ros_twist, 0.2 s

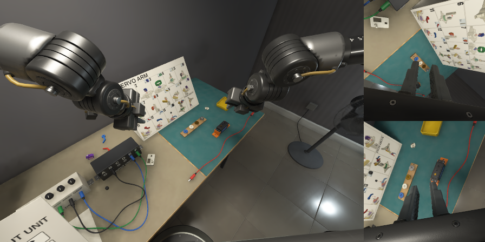R 544 -239 237, 56 3 -83, -27 -94 -21, 20. L 489 106 264, 51 -19 -84, 84 -9 53, 20. Base. Camera 129 -6 628, 67 -5 -74, -7 -100 0

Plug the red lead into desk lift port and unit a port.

right_twist: {linear: {x: 0.038, y: -0.108, z: -0.022}, angular: {x: 0.00, y: 0.00, z: -0.26}}
right_gripper: {position: 0.020}
left_twist: {linear: {x: -0.069, y: -0.079, z: -0.046}, angular: {x: -0.29, y: 0.15, z: 0.31}}
left_gripper: {position: 0.020}
cmd_vel: {linear: {x: 0.000, y: 0.000}, angular: {z: 0.00}}
